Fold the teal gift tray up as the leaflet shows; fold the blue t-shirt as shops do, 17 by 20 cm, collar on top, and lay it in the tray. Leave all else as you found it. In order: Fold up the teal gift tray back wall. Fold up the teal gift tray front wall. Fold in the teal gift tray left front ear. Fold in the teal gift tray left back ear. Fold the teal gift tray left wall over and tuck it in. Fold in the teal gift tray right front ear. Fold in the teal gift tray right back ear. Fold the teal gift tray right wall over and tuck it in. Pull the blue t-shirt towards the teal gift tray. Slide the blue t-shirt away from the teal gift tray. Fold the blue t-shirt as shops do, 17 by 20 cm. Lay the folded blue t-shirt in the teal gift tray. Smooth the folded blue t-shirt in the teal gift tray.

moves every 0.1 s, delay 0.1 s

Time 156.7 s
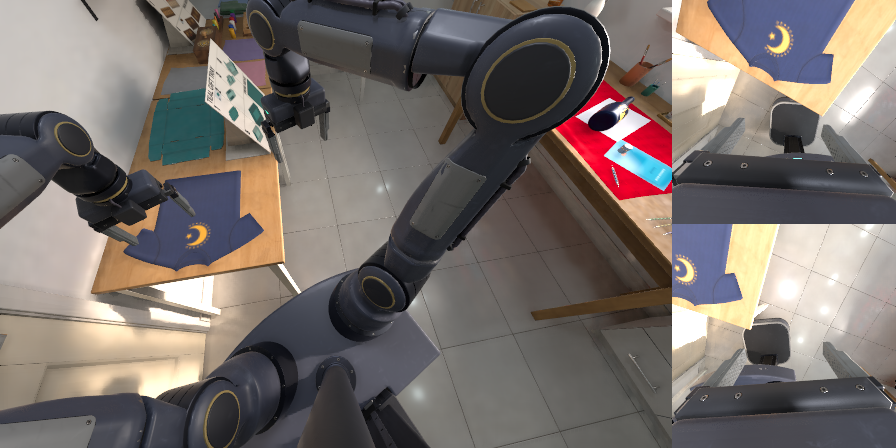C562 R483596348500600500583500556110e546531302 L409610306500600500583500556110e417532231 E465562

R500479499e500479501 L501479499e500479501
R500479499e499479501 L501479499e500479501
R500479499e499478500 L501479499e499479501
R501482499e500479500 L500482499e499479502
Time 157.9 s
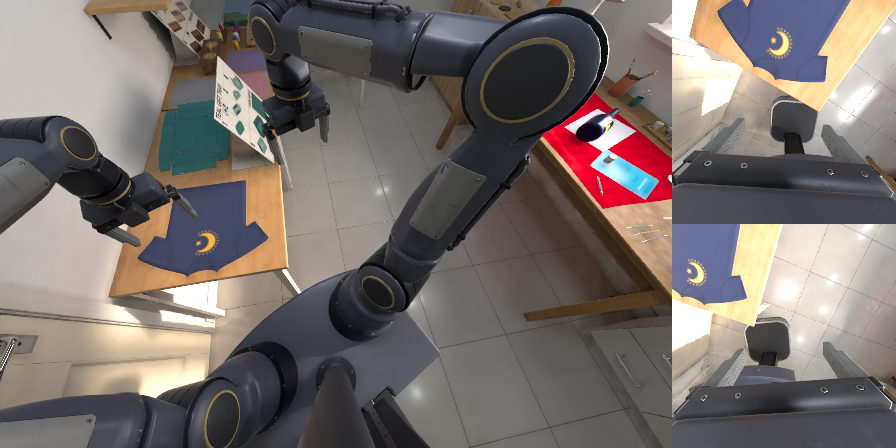C562 R483598349500600500583500556110e546531303 L409612306500600500583500556110e417532231 E465562

B500491500
B500480500
B500469500
B500458501
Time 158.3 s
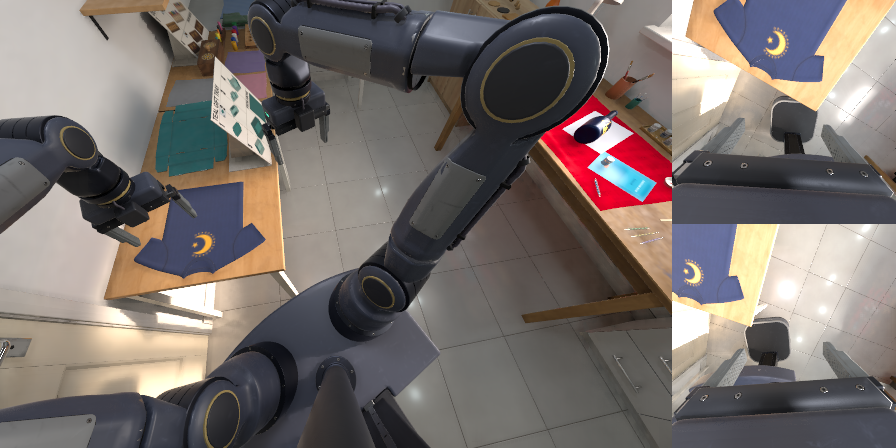C562 R483597349500600500583500556110e547531303 L409612307500600500583500556110e418532232 E465562

B500449501
B500442501
B500436500
B500434501
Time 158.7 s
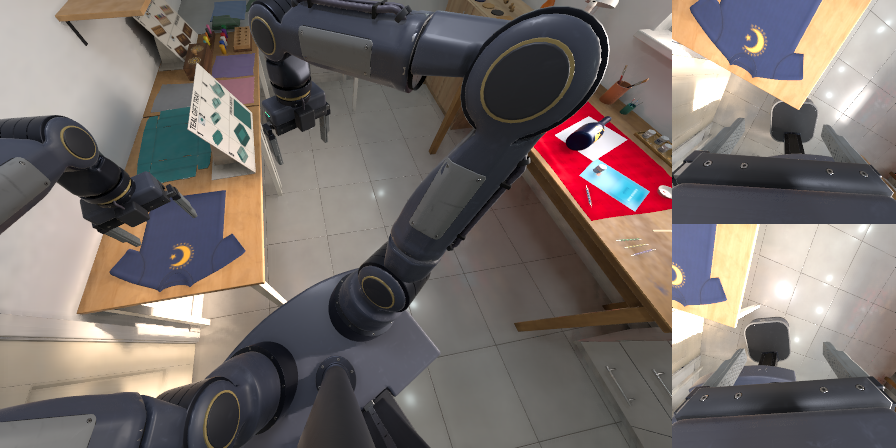C562 R483598349500600500583500556110e546531303 L409612307500600500583500556110e417532232 E465562

B500432501
B500430501
B500434500
B500438500
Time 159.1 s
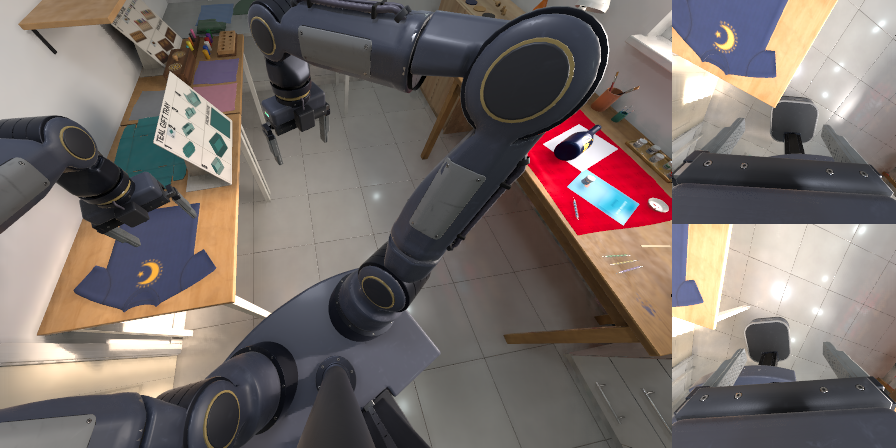C562 R483598348500600500583500556110e546531303 L409612306500600500583500556110e417532231 E465562

B500445501
B500453501
B500463500
B500473500
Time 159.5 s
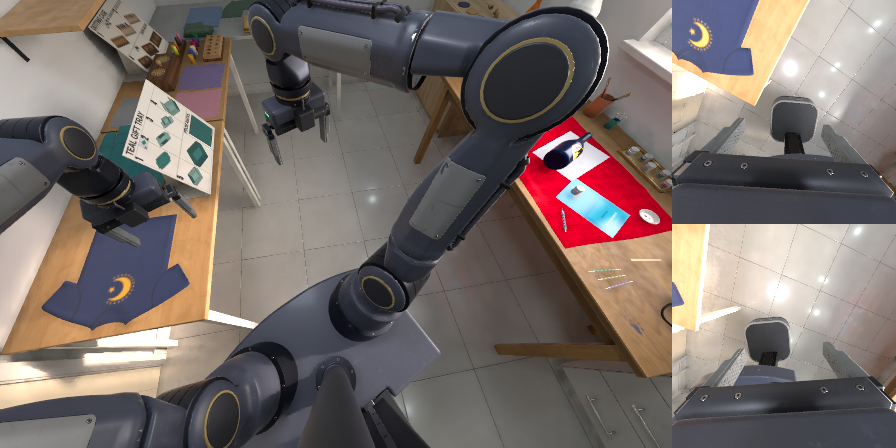C562 R483598348500600500583500556110e545531302 L409612306500600500583500556110e416532231 E465562

B500484500
B501493501
B502496503
B505492507
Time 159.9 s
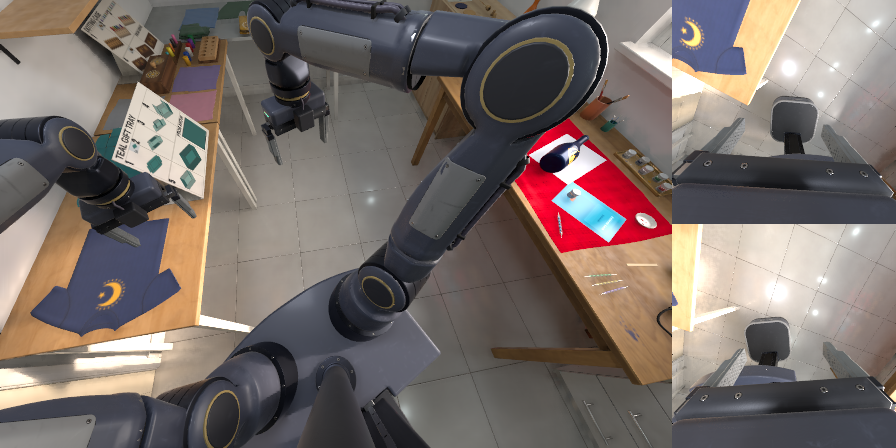C562 R483597348500600500583500556110e546531303 L409612306500600500583500556110e417532231 E465562

B508487512
B511482517
B513477521
B516472525
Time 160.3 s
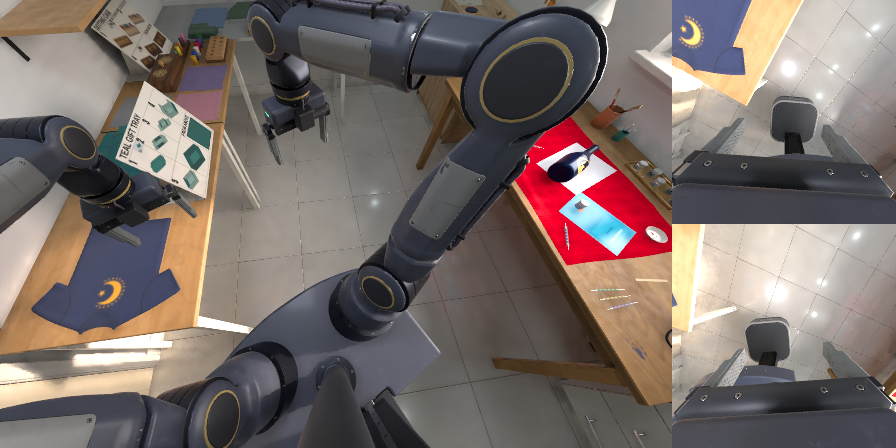C562 R483597349500600500583500556110e546531303 L409612307500600500583500556110e417532232 E465562

B519468529
B522463533
B525459537
B527456541
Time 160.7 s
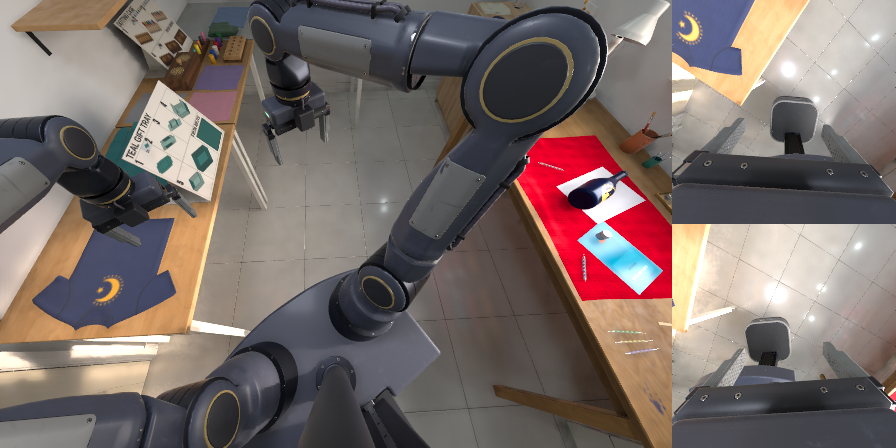C562 R483597349500600500583500556110e546531303 L409612307500600500583500556110e417532232 E465562

B529453544
B532449547
B534446549
B536442553
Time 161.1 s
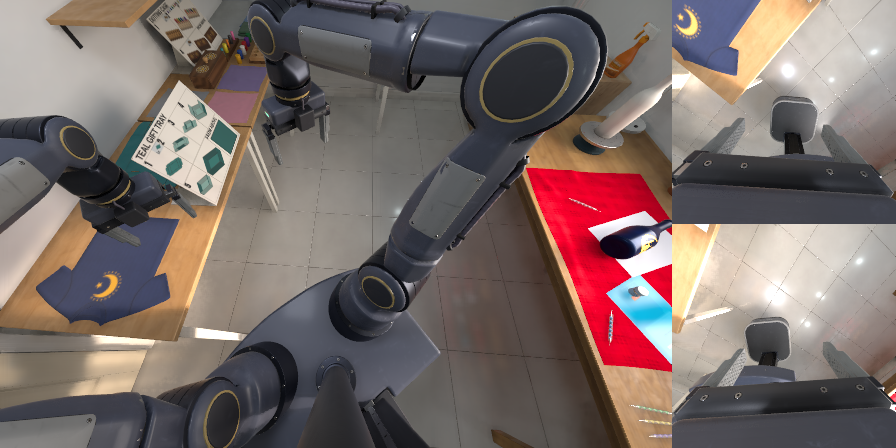C562 R483597349500600500583500556110e546531303 L409612307500600500583500556110e417532232 E465562

B537440555
B539439557
B540437558
B541436559
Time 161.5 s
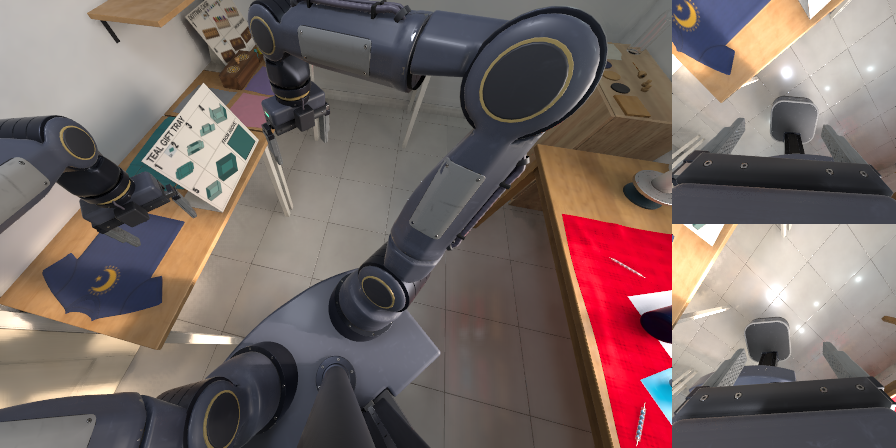C562 R483597349500600500583500556110e546531303 L409612307500600500583500556110e417532232 E465562

B541435560
B541435560
B542434561
B541436559
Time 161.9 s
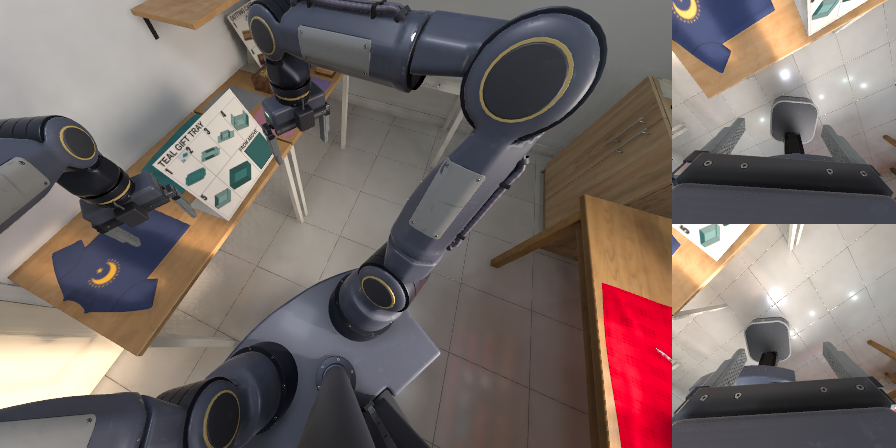C562 R483598349500600500583500556110e546531303 L409612307500600500583500556110e417532231 E465562

B540437558
B540438558
B540437558
B538439556
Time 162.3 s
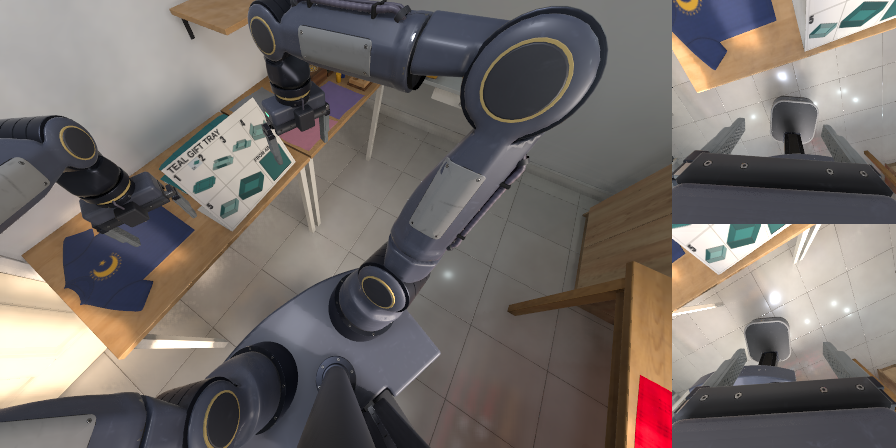C562 R483598349500600500583500556110e546531303 L409612307500600500583500556110e417532231 E465562

B536441554
B535444552
B533447549
B531451544
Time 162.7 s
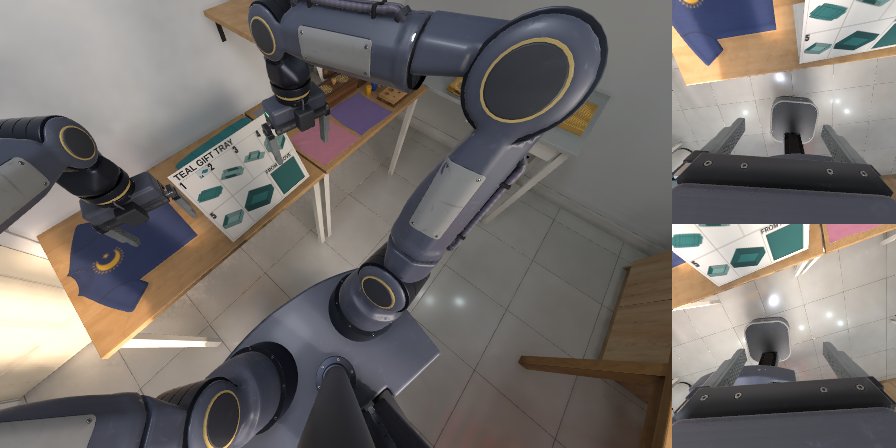C562 R483598348500600500583500556110e546531302 L409612306500600500583500556110e417532231 E465562

B529453542
B526458539
B523462536
B521466531
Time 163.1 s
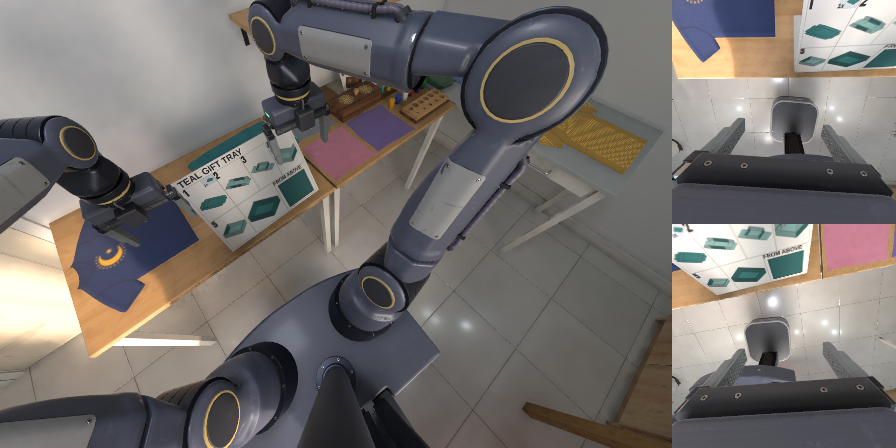C562 R483598348500600500583500556110e546531302 L409612306500600500583500556110e417532231 E465562

B518470527
B515474523
B512479519
B510483515
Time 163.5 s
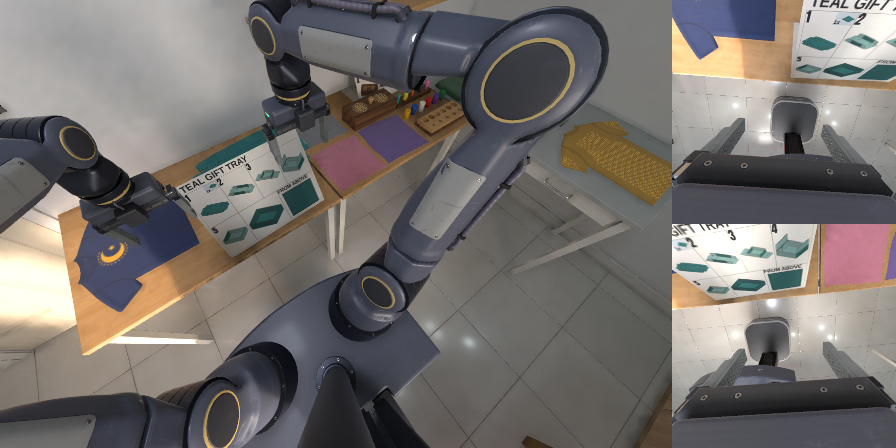C562 R483598348500600500583500556110e546531302 L409612306500600500583500556110e417532231 E465562

B506489510
B503494506
hold
hold
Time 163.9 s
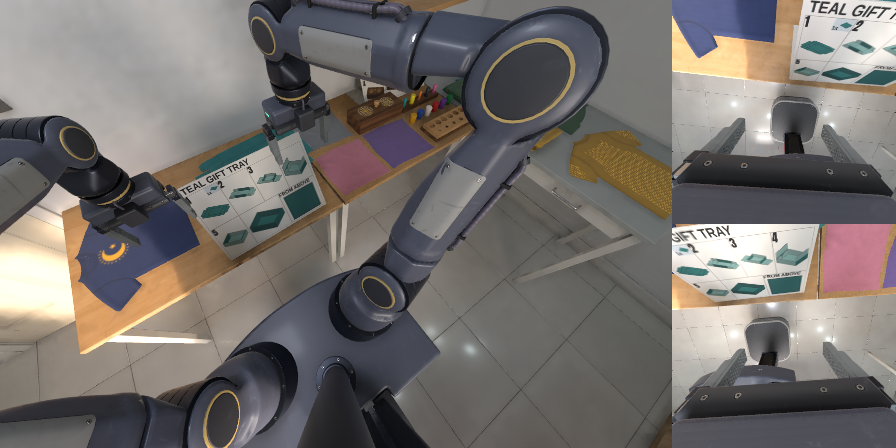C562 R483597348500600500583500556110e546531302 L409612306500600500583500556110e417532231 E465562

hold
hold
hold
hold
E501500
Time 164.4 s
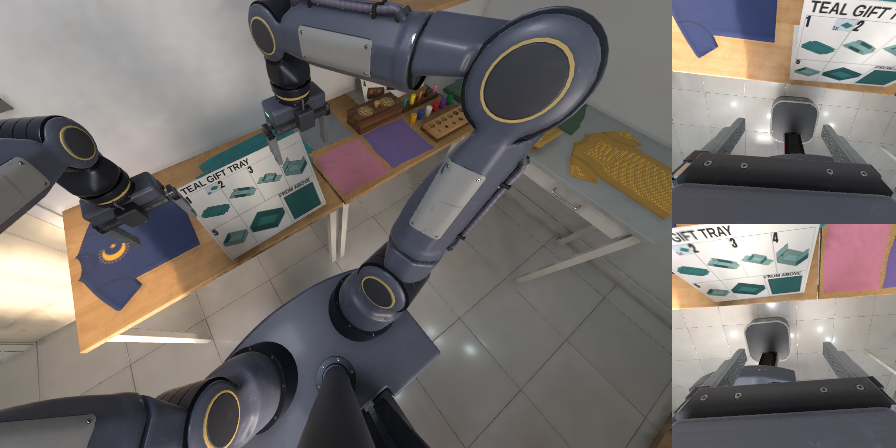C562 R483598349500600500583500556110e546531303 L409612306500600500583500556110e417532231 E465562

E517498
E545494
E576489
E593486
E590486
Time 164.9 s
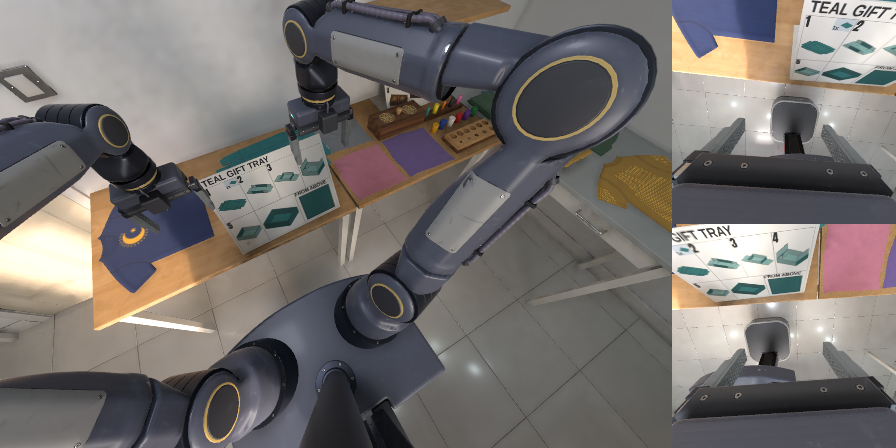C561 R506598349500600500592500539110e559532292 L425613322500600500592500539110e418533247 E476560

E564490
hold
hold
hold
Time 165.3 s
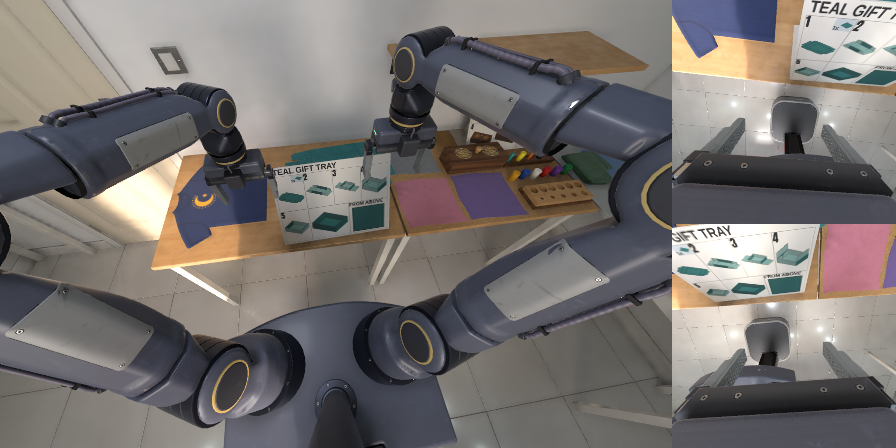C558 R537599343500600500599500513110e573533274 L452613338500600500599500514110e425533268 E492558

hold
hold
hold
R499501498500493500500 L500499499500507500496
R498504498500486500500 L501499498500515500492
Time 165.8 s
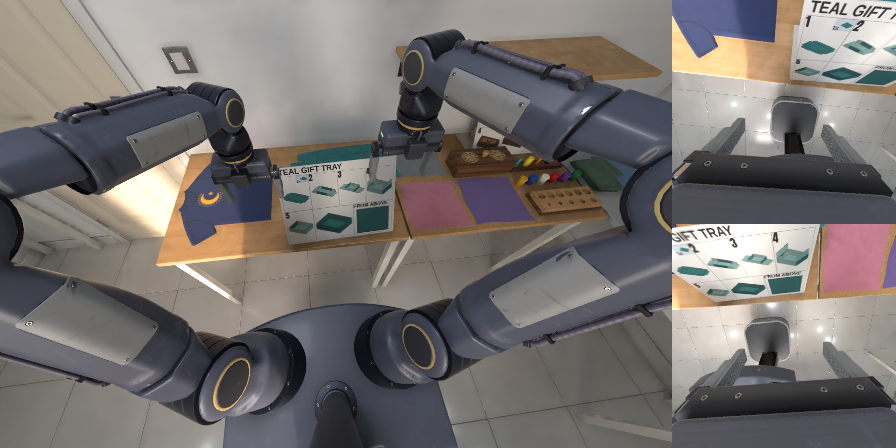C558 R538599343500600500599500516110e573533273 L453613339500600500600500509110e426534268 E492558

R498504499500482500500 L501499498500518500500
R498504499500482500500 L501500497500518500487
R498503498500482500500 L500500498500518500500
R498504498500482500500 L500500498500518500496
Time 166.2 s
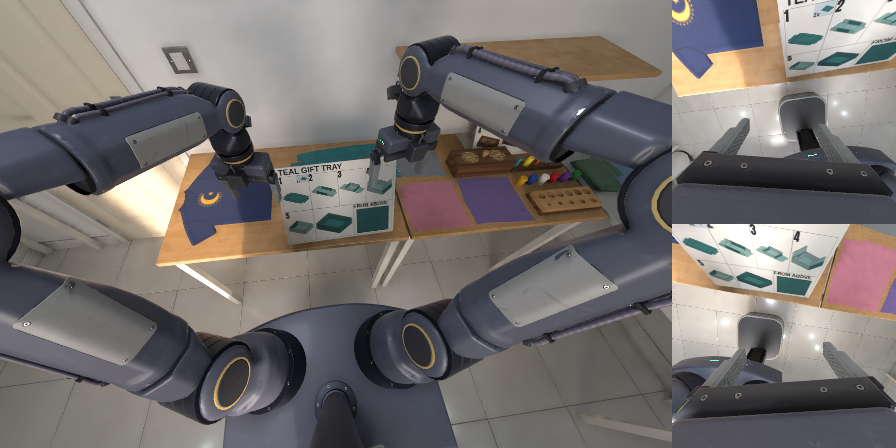C558 R537601343500600500591500541110e573533274 L453613338500600500599500483097e425534268 E492558

R498504499500482500500 L501499498500518500500
R498504499500482500500 L501499498500518500496
R498503499501483500500 L501499498501518500500
R498504499501483500500 L500499497500518500496
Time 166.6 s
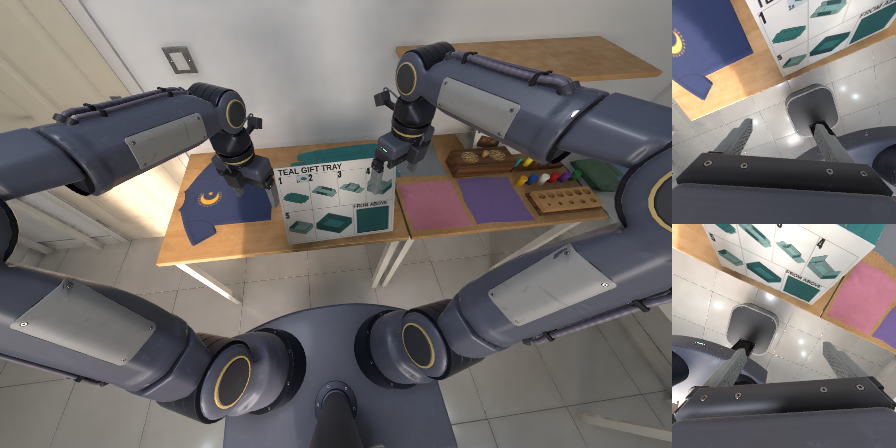C558 R536603343500600500578500563110e573533274 L453613338500600500591500458089e424534268 E492558

R497504498500482500500 L500499497500518500500
R497504498500482500500 L500500498500518500496
R497503499500483500500 L501500498500518500500
R498503499500483500500 L501499498500518500496
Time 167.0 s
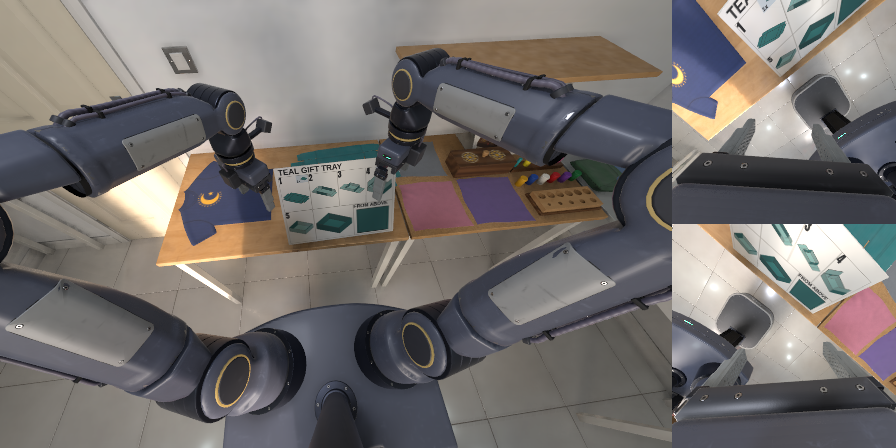C558 R535605343500600500556500583110e573533275 L454613337500600500574500433077e424534268 E492558

R498504499500483500500 L501499498500518500500
R498504499500482500500 L501500497500518500495
R498503499500482500500 L501500497500518500500
R498503499500482500500 L500499497500518500496
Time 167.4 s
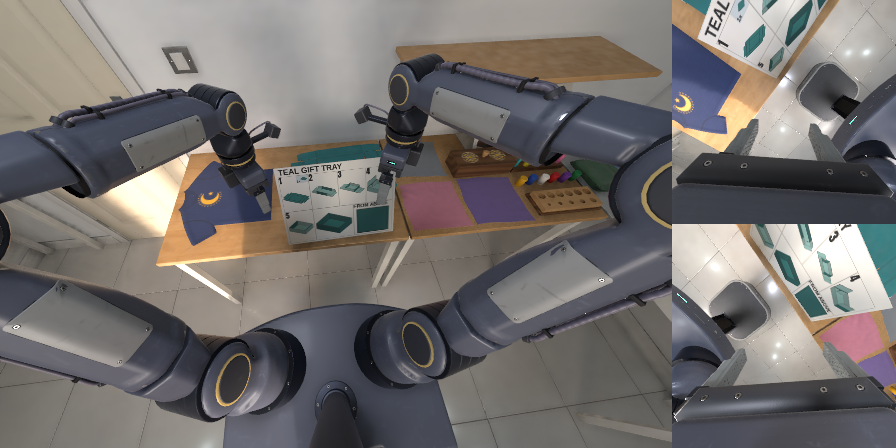C558 R534607343500600500533500594110e573533276 L454613337500600500554500416068e423534268 E492558

R497504499501483500500 L500499498500518500500
R497505499501483500500 L500499498500518500496
R498504498500482500500 L501500498500518500500
R498504498500482500500 L501499498500518500496
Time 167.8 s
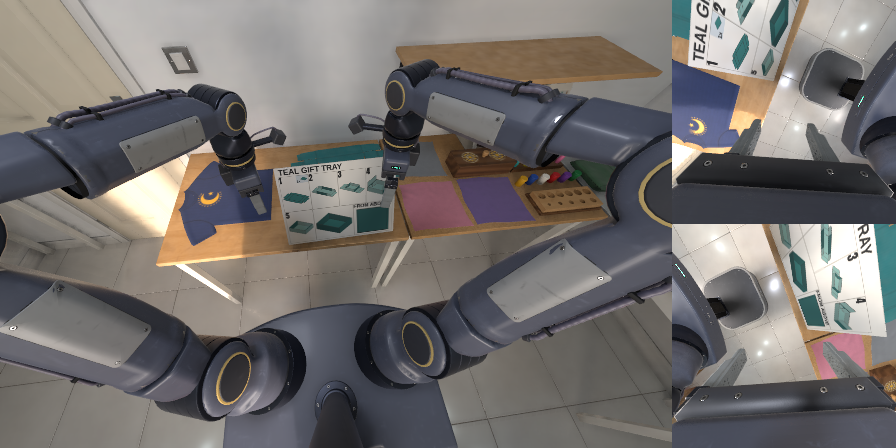C558 R533608343500600500511500599110e573533277 L454613336500600500533500406064e422534268 E492558

R497504499500483500500 L501499498501518500500
R497503499500484500500 L501499498501516500500
R499502498500489500500 L501500498500510500500
hold
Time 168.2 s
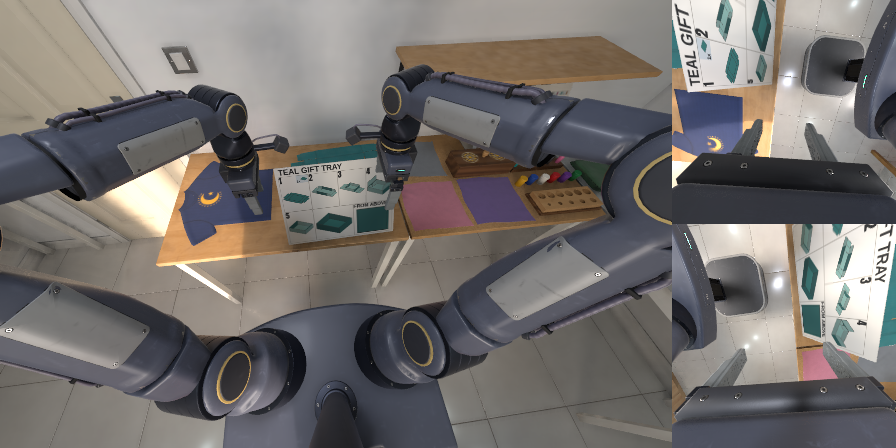C558 R532610342500600500489500599110e573534278 L454613336500600500512500401060e422535268 E492558

L500499499500501500500
R500499499 L500499499
hold
hold
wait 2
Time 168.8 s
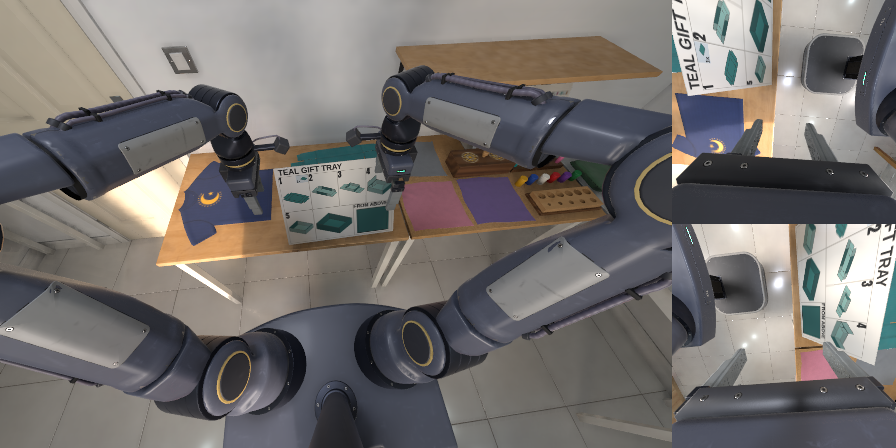C558 R532610342500600500489500599110e573534278 L454613336500600500511500401060e422535268 E492558

R500499498 L500499498
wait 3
R500499499
B506500500
B516500500
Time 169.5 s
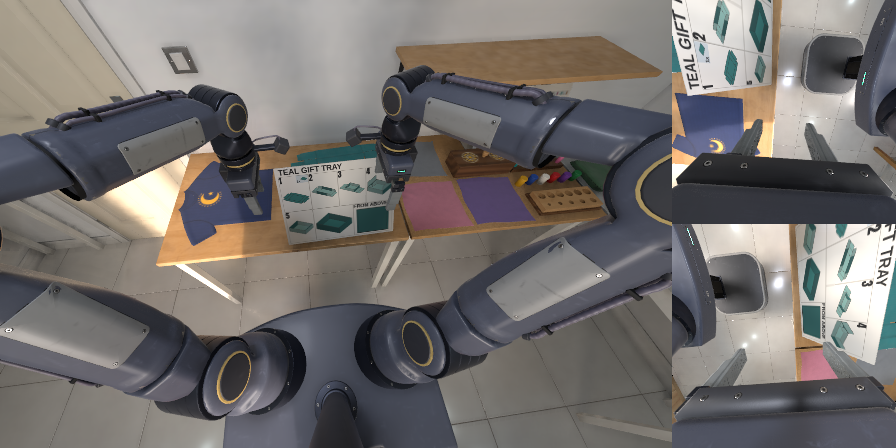C558 R532610342500600500489500599110e573534278 L454613336500600500511500401060e422535268 E492558

B529500499
B540501499
B549501499
B556501499
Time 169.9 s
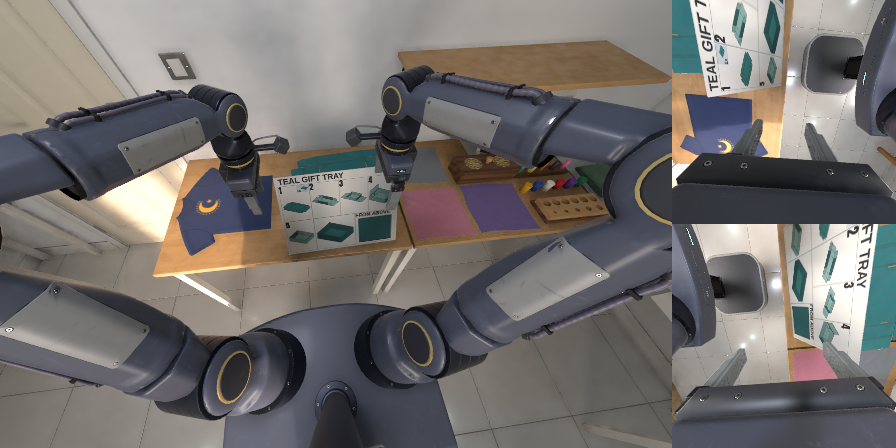C558 R532610342500600500489500599110e573534278 L454613336500600500511500401060e422535268 E492558

B562501499
B567502498
B568501498
B567501498
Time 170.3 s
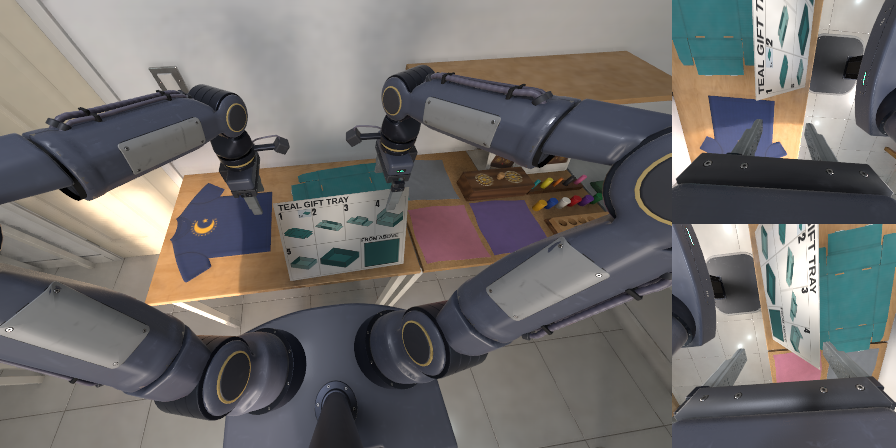C558 R532610342500600500489500599110e574534274 L454613336500600500511500401060e422535264 E492558

B565501499
B558501499
B552501499
B542501499
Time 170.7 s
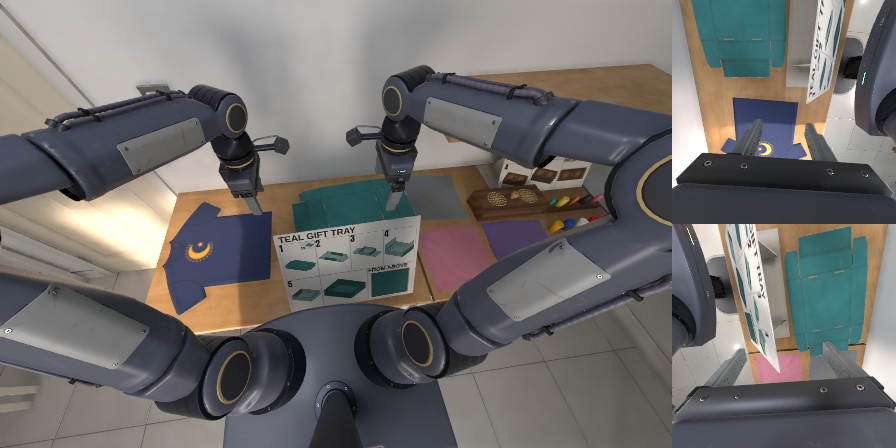C558 R532610342500600500489500599110e573533276 L454613335500600500511500401060e422535266 E492558

B532501499
B520500499
hold
hold
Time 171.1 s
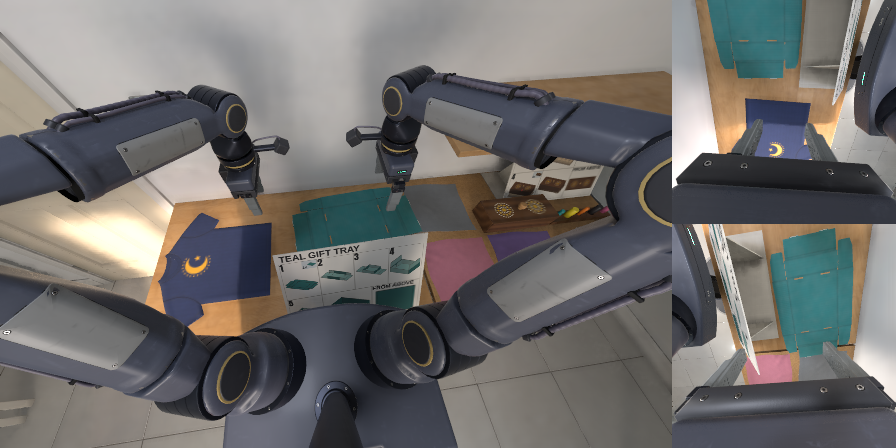C558 R532610341500600500489500599110e573533276 L454613335500600500511500401060e422534266 E492558

hold
hold
hold
hold
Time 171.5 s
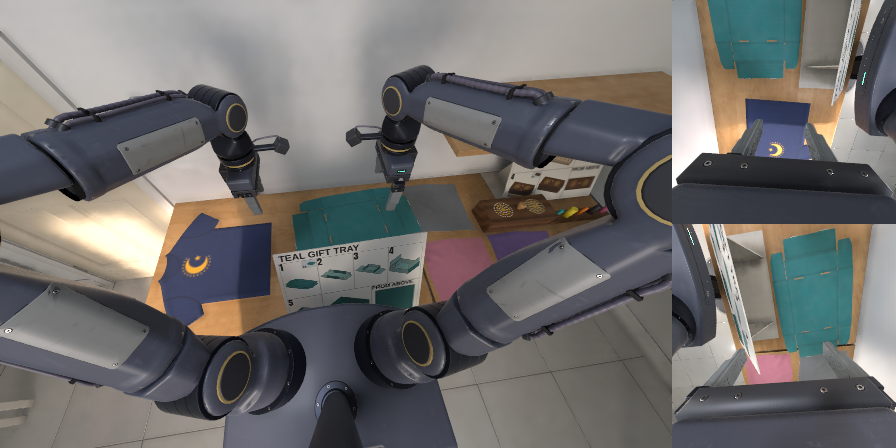C558 R532610342500600500489500599110e573534278 L454613336500600500511500401060e422535267 E492558

hold
hold
R497511513 L511513510501499498508
R494523527 L523527522501498495516
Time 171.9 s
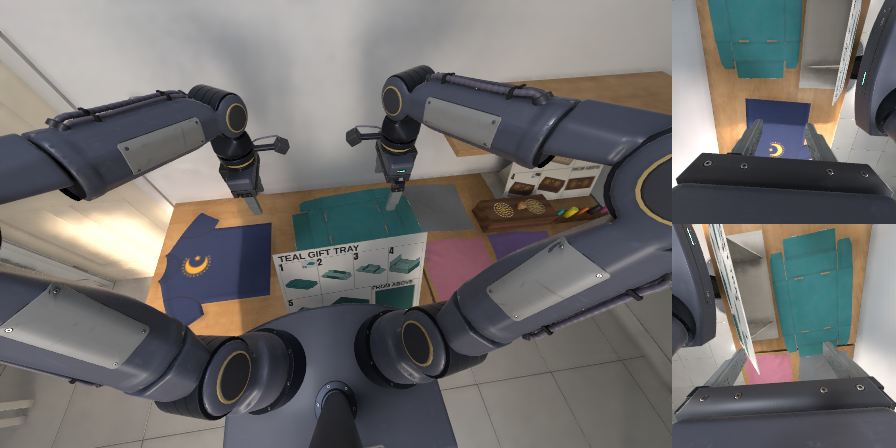C558 R531611344500600500489500599110e572534280 L456615338501600501512501401060e422535270 E492558

R493530536 L528533530501497494500
R493528536 L528530531501497494522
R492527534 L528529530501497494500
R491527532501499500500 L527530528501498494508
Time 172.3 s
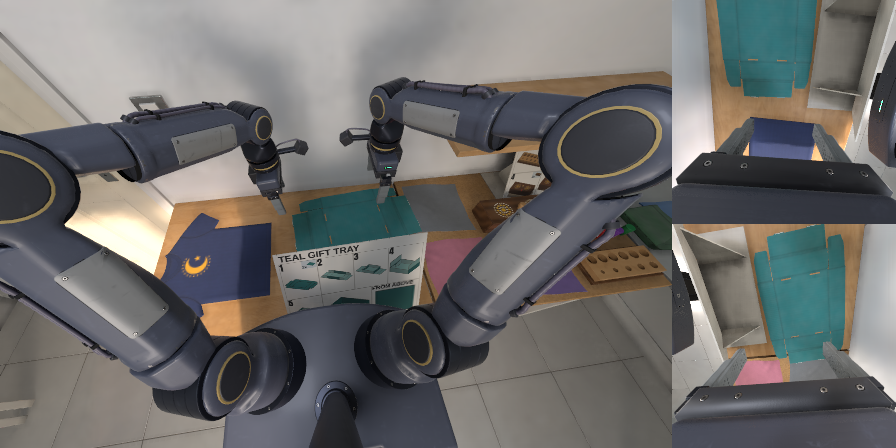C558 R528624359500600499489501599110e568539296 L468628350509600501516499401084e426541286 E492558

R492526533 L526530528502498494500
R493526536 L526530529502497494508
R492527536 L528531529502497494500
R491529535 L529533527502497495500
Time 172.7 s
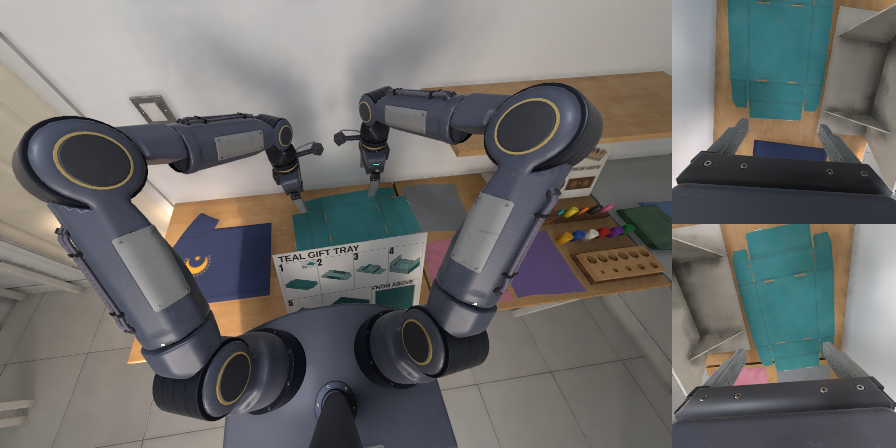C558 R525635374500600500488501599110e562547311 L479641362517598503519499402100e431550301 E492558

R494533529500500500500 L526535519
R497537524 L522538511501500498500
R500537520499500500500 L520540505
R500536520 L519542503
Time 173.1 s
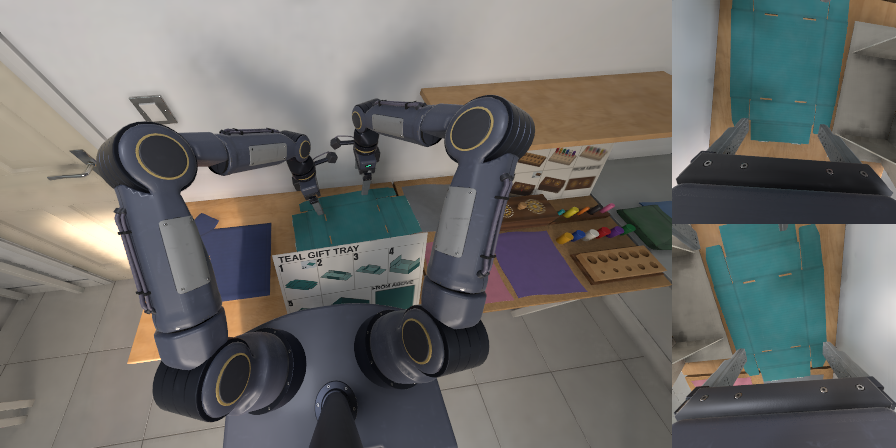C558 R524650385500600498488502599110e558559323 L489658368520598504520499402100e438560311 E492558

R501536520499500500500 L518541503
R501536519 L517540504
R500537519499500500500 L518541506
R499537519 L519542507
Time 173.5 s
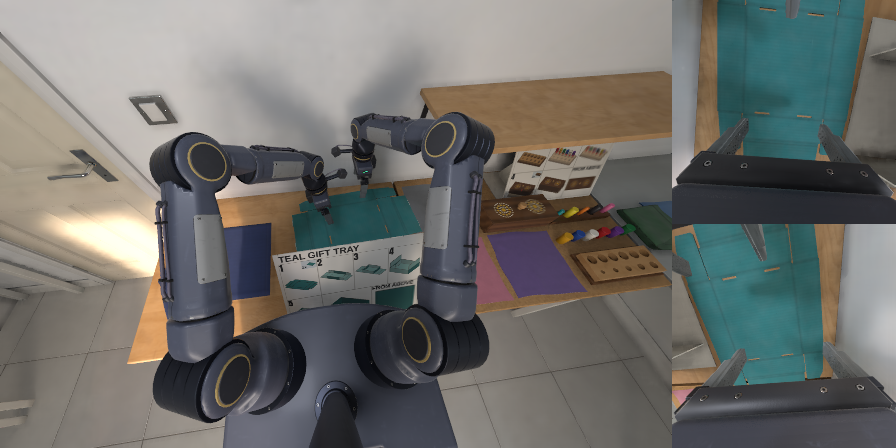C558 R524666394500600496488504599110e554572333 L497676370520598504520499402100e445571320 E492558

R498537520499500500500 L518540507
R498534519 L516536505
R499522512 L510523502
R500507503 L503508500
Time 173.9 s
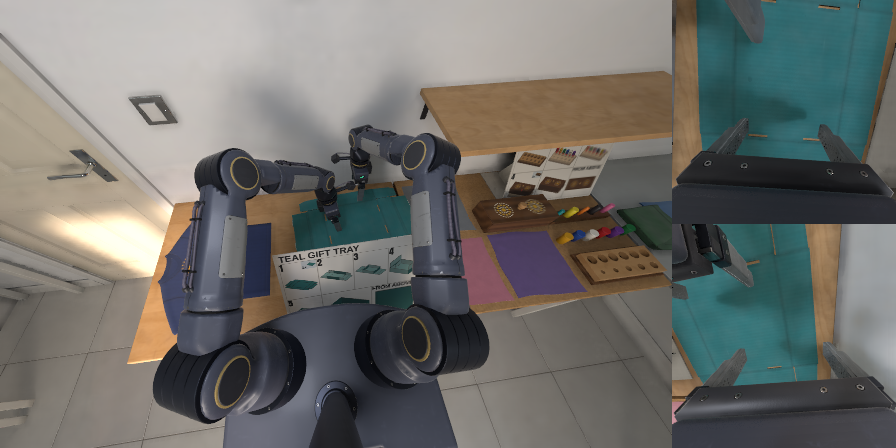C558 R524680401500600494488506599110e550586339 L503690372520598503520499402100e452582324 E492558

hold
hold
hold
hold
R499499499
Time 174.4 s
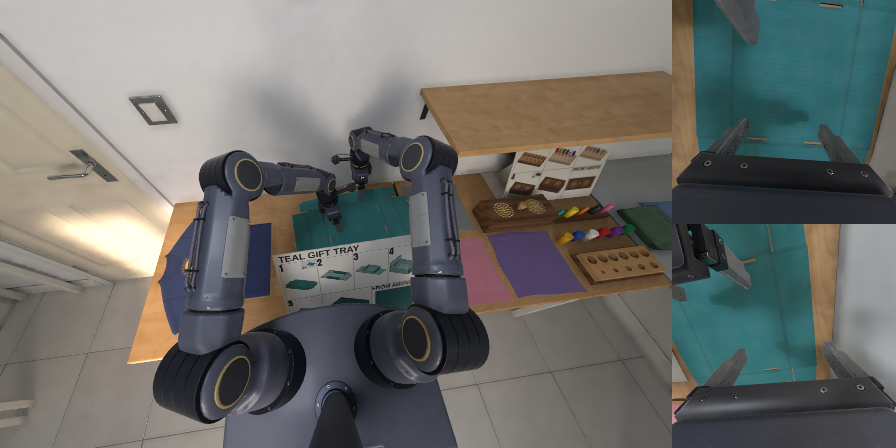C558 R524680401500600495488505599110e550586339 L503690372520598504520500402100e452582325 E492558

R498498500 L499498499
hold
hold
hold
L500507497
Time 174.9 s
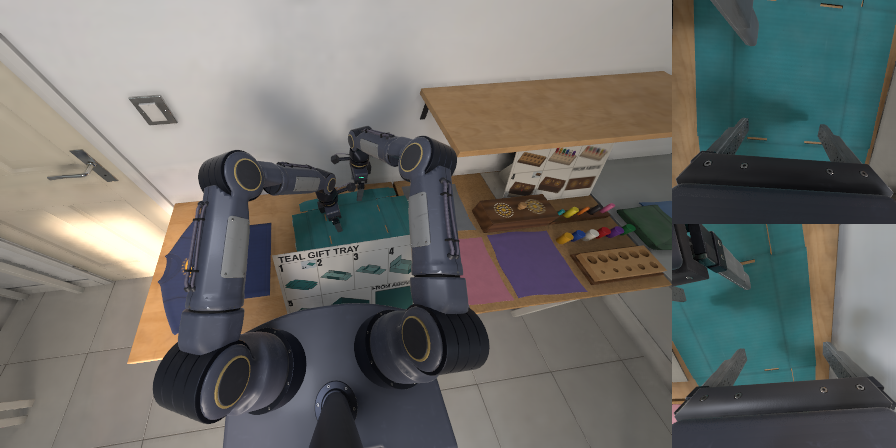C558 R523680402500600495488505599110e550586339 L503690372520598504520500402100e452582325 E492558

L500515496
L500520495
L500517496
L500512497
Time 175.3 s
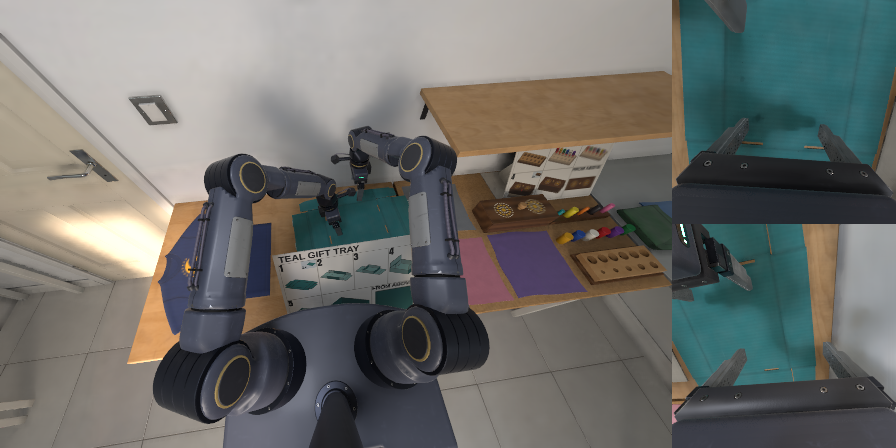C558 R523680402500600495488505599110e550586339 L504697371520598504520500402100e453586326 E492558

L500507498
L500505499
L499504499
hold
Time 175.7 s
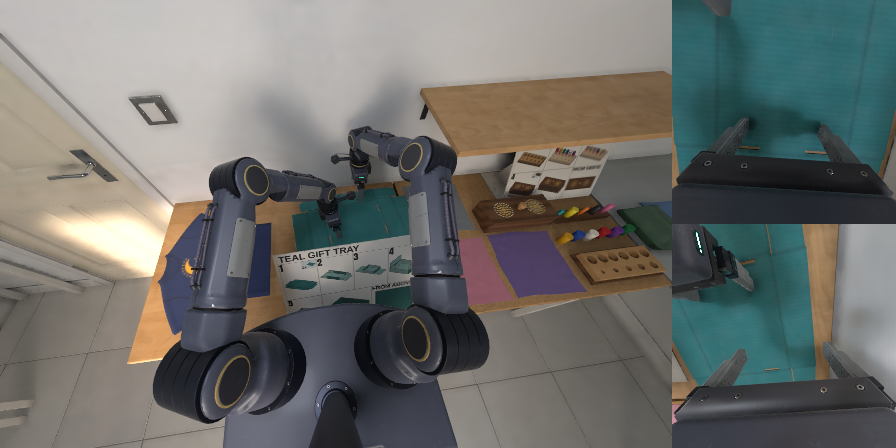C558 R523680402500600495488505599110e550586339 L504700371520598504520500402100e454588327 E492558

hold
L500499499
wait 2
L500501499
L500502499
L499502499
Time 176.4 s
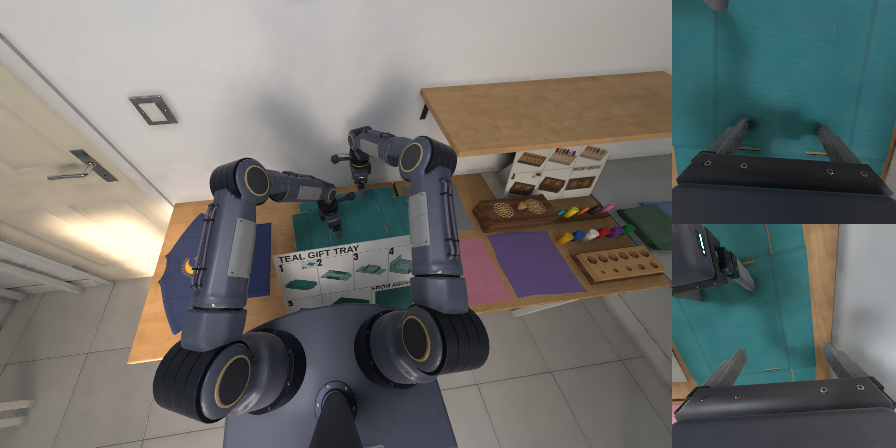C558 R523680402500600495488505599110e550586339 L504701371520598504520500402100e454588327 E492558

L499502499
hold
hold
R499503501 L494502500
R498507503 L489502501500501500500
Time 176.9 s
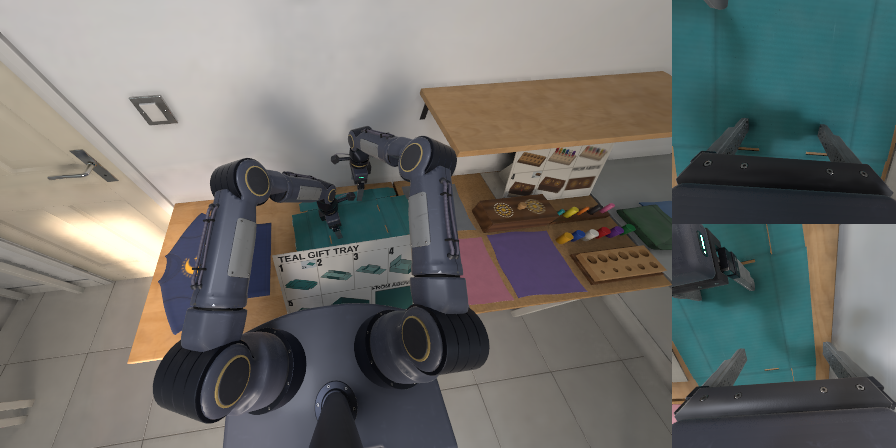C558 R523680402500600495488505599110e550587339 L503701371521598504520500402100e453589327 E492558

R496509504 L485502501500502500500
R495509505500499500500 L485502500500502501500
R495508505 L485502500500502501500
R495509504 L485502501500502501500
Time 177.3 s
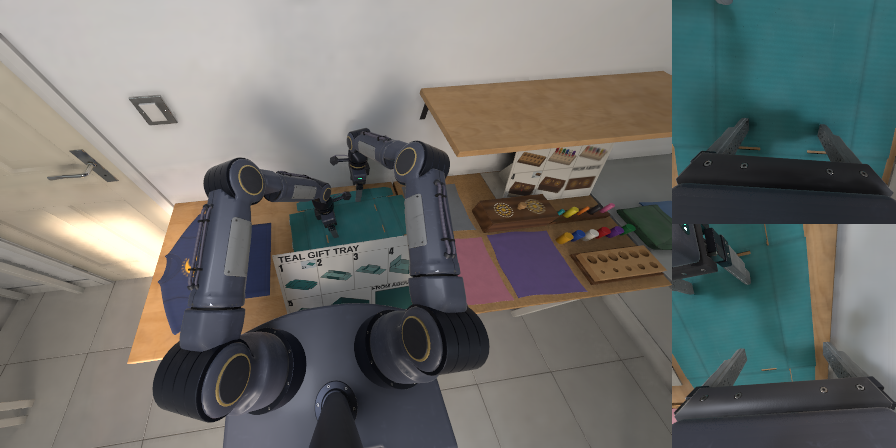C558 R522684404500600495487505599110e547592341 L499701372521598504518500402100e449589327 E492558

R495509504 L484502502500502500500
R495509505 L484502502500502500500
R496510505 L485502501500502501500
R496509504 L487502501500502501500
